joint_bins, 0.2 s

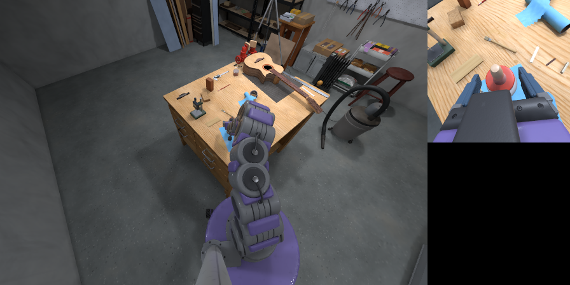R joints -12 23 17 24 -9 -12 -14, 727 -36 1018, 77 -4 -64, -5 -100 1, 84. Torso joints 317. Base. Head -4 58. Camera 44 136 1851, 53 -4 -85, -7 -100 0

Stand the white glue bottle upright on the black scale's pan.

128 128 128 128 128 129 128 214 128 128 128 128 128 128
